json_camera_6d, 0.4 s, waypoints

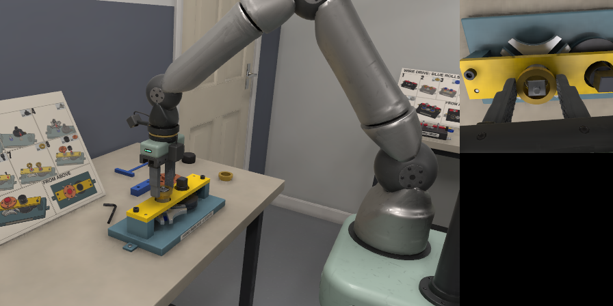R -157 80 938, -7 94 33, 42 -27 86, 45. Camera 1360, 8 -94 -33
{"arm": {"position": [-0.157, 0.080, 0.938], "rotation": [-0.903, -0.203, 0.379, 0.424, -0.273, 0.864], "gripper": 0.045}}

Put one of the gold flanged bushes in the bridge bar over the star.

{"arm": {"position": [-0.156, 0.083, 0.940], "rotation": [-0.903, -0.203, 0.379, 0.424, -0.272, 0.864], "gripper": 0.039}}
